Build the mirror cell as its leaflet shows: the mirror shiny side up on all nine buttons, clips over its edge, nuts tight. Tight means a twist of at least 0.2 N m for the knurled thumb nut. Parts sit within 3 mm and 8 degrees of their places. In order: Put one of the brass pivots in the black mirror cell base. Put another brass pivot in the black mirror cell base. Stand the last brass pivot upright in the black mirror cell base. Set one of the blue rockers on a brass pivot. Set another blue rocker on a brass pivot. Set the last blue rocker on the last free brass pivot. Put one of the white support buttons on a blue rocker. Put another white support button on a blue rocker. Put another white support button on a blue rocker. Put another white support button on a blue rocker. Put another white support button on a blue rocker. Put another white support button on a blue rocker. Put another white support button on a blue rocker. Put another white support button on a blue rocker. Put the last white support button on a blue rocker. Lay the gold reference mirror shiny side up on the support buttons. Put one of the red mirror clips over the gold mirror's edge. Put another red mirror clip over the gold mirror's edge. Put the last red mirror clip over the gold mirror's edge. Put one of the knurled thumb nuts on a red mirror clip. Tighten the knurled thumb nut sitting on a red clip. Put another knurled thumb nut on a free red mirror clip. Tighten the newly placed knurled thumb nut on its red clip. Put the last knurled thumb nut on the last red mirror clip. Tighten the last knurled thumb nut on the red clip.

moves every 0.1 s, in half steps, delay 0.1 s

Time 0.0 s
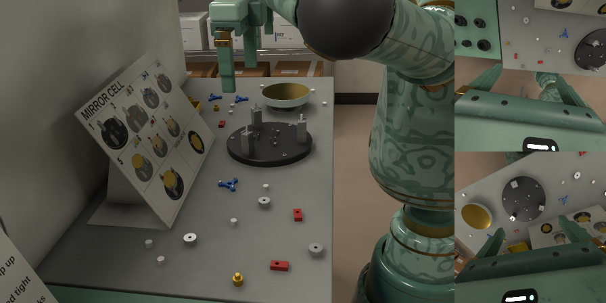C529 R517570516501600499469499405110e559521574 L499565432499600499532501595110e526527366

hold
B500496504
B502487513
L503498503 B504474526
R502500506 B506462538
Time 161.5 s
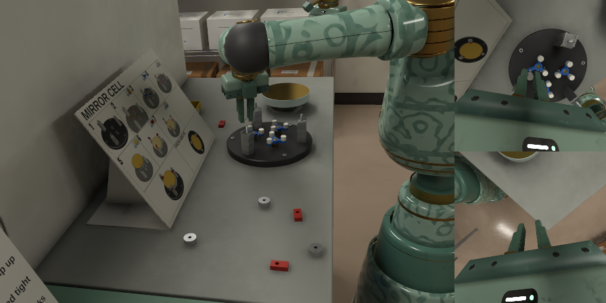C529 R574608618498600500428499569022e644551640 L503627525495599513596501529013e506558446

L500516497
hold
L500500500
hold
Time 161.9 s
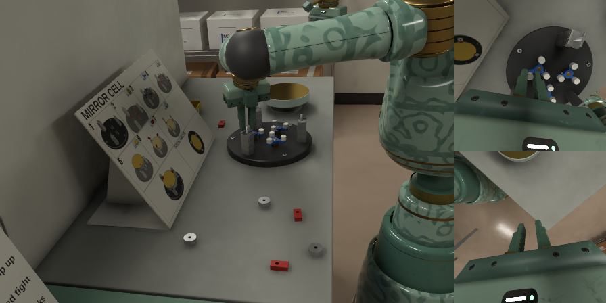C529 R574608618498600500428499569022e644552640 L503632525495599514596501529013e506560446

L500500500
L502506499
L502512499
L502516499
L502514499
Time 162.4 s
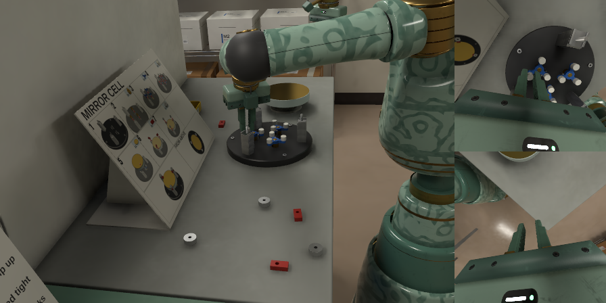C529 R574608618498600500428499569022e644552640 L503634525495599514596501529013e506561446

L502510499
L500508500e498498504
hold
hold
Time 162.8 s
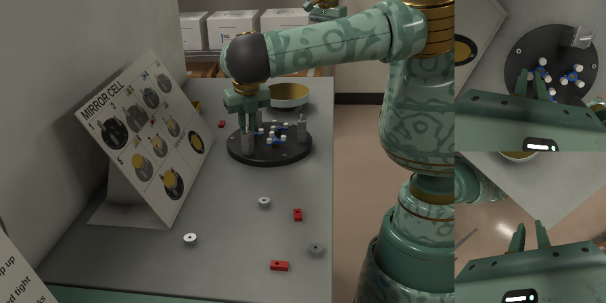C529 R574608618498600500428499569022e644552640 L503636525495599514596501529013e506562447

hold
hold
hold
L500500500500500500514
L500500500500500500509
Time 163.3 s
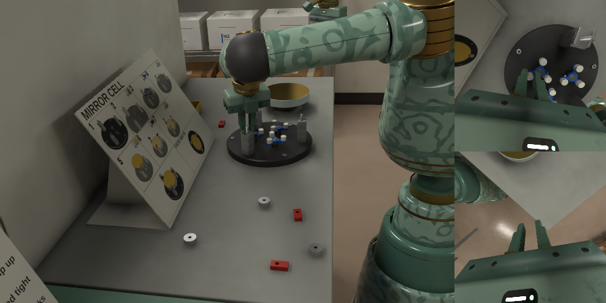C529 R574608618498600500428499569022e644552640 L503636525495599514596501529013e506562447

hold
L502498499
hold
R499500498500504500500 L500492500
R496502498500512500500 L500482500
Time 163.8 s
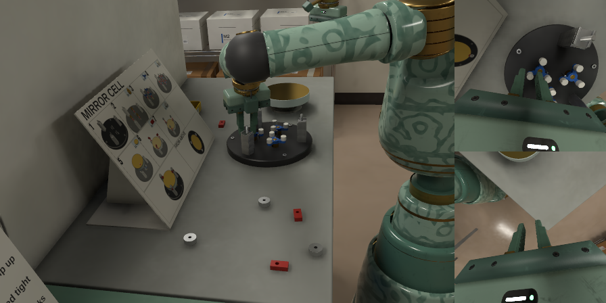C529 R574608618498600500428499569022e644552640 L503636525495599514596501529022e506562447

R487504497500526500500 L504458505
R482506497500540500503 L509434511500504500500
R475508495500552500500 L521426532497512500500
R471510493500562500500 L540430561493520498497
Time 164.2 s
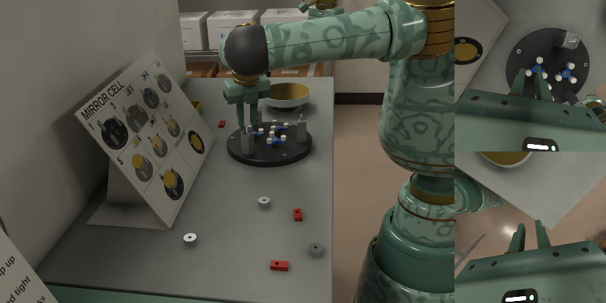C529 R571609618499600500441499581022e641552641 L504628526495599514596501528022e506557447

R470512491501568502495 L554450585490528498507
R469512494501570502500 L562476597489532499500
R471512493500570500500 L566494599490534500500
R471510493500570500500 L566502599492534499497
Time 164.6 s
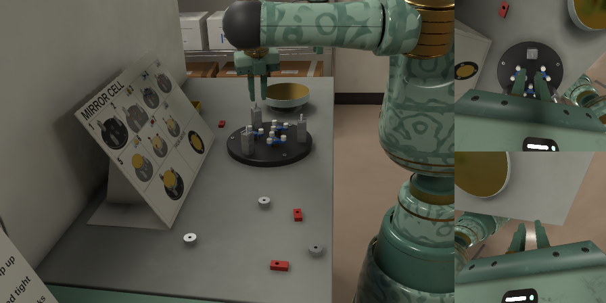C529 R564612617499600501485499599020e634554641 L514618542498600508600501510019e506551465

R471510493500570500500 L563514593493532501507
R469510494501568502500 L556526584493528501500
R470510491501568502500e471508496 L544538562496520501500
R471510490500570500503e469508494 L529544538498514501500
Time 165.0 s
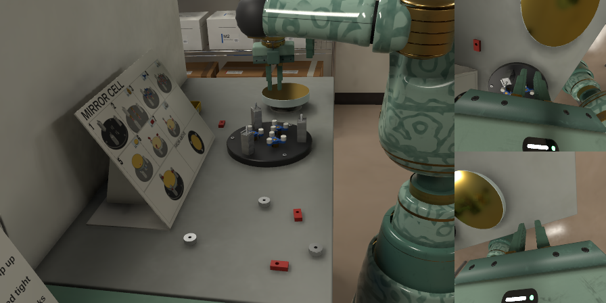C529 R557614617499600501534499594020e627557640 L527620561499600501599501487016e513553489

R470510491500570500500 L511540517
R470510491501568502495 L502532506
R470510491501568502500 L501520502
R470510491500570500495
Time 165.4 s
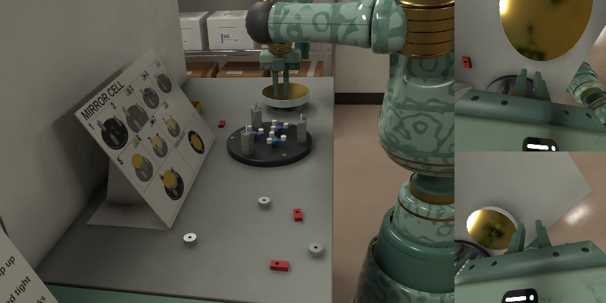C529 R551617616500600502576499565021e621559639 L531629567499600500598501480016e517559496

R470510491500570500500
R471512493501568502500 L499500498
R472512494501562502500
R475514495498556501500
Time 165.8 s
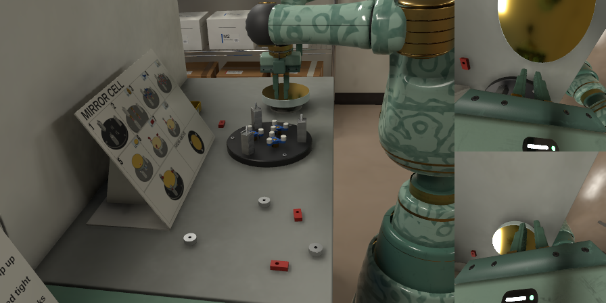C529 R546619615501600502598499521016e615563637 L531630567499600501598501481016e517560496

R481518495500544500500
R485520497501534502500
R490524498501522502500
R493526498500512500500
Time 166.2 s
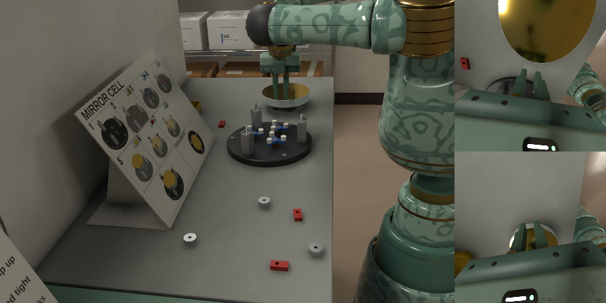C529 R542623615501600501599499487016e611567635 L531630567499600501598501481016e517560496

R497520500500504500500
R500508500
hold
hold
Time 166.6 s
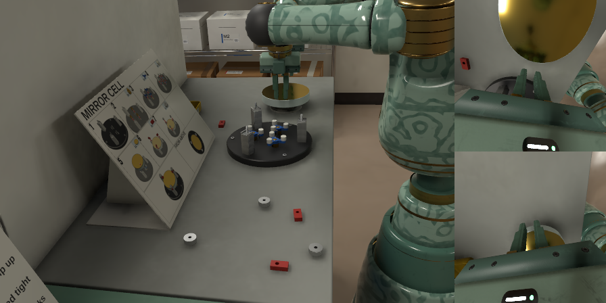C529 R541627615501600501598499482016e610570634 L531630567499600501598501481016e517560496

R502512496 L503512500
R501526492 L504526502
R501540492 L505540503
R501544492 L505546503
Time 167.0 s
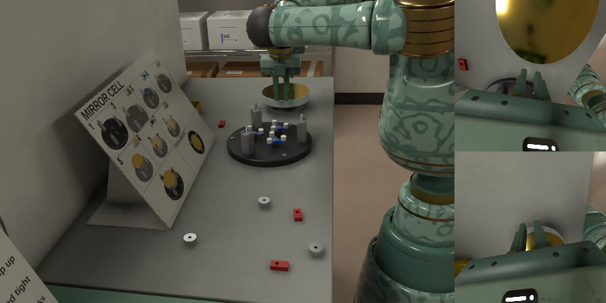C529 R541630614501600501598499482016e610571634 L531632567499600501598501481016e517562497

R501542494 L503544503
R499532496 L500534503
R501520494 L499518506
R500508490 L504506507
